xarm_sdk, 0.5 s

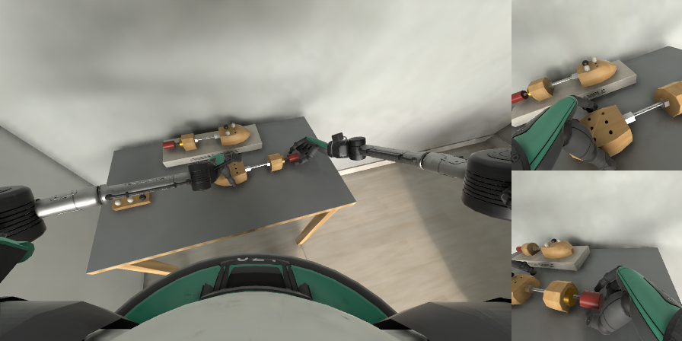R 529 -154 825, -21 72 -66, 96 28 0, 25, tips 15 19 124, 16 74 126, 7 44 66, -10 41 58, -22 41 53. L 452 95 827, 11 -35 -93, -95 -31 0, 96, tips 15 9 124, 24 -104 125, 7 -104 126, -10 -42 58, -22 -41 53. Base. Head 0 54. Camera 87 0 1392, 55 0 -83, 0 -100 0
right.set_servo_cartesian([528.8, -154.0, 825.3, 180.0, -48.6, 106.2])
right.set_gripper_position(224)
right.move_thumb(15.2, 18.6, 124.0)
right.move_index(15.5, 74.0, 125.6)
right.move_middle(7.0, 43.8, 65.8)
right.move_ring(-10.1, 41.2, 58.4)
right.move_little(-22.2, 41.0, 52.5)
left.set_servo_cartesian([452.0, 94.9, 827.0, 179.8, -21.3, -72.1])
left.set_gripper_position(850)
left.move_thumb(14.8, 8.5, 124.1)
left.move_index(24.2, -104.0, 124.9)
left.move_middle(6.6, -104.1, 125.6)
left.move_ring(-10.4, -41.5, 58.1)
left.move_little(-21.9, -40.7, 52.8)
base.move(0.0, 0.0, 0.0)
head.move(0.1, 54.5)

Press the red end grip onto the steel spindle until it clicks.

right.set_servo_cartesian([528.8, -154.0, 824.7, 180.1, -48.6, 106.1])
right.set_gripper_position(306)
right.move_thumb(14.6, 12.1, 124.0)
right.move_index(15.8, 80.3, 125.6)
right.move_middle(5.9, 43.7, 73.6)
right.move_ring(-10.1, 40.4, 64.5)
right.move_little(-21.5, 39.3, 58.3)
left.set_servo_cartesian([452.0, 94.0, 827.0, 179.8, -21.4, -72.1])
left.move_thumb(15.6, 12.3, 123.0)
left.move_index(24.0, -105.4, 124.7)
left.move_middle(6.5, -106.8, 125.3)
left.move_ring(-10.1, -40.2, 70.4)
left.move_little(-21.7, -39.7, 58.0)
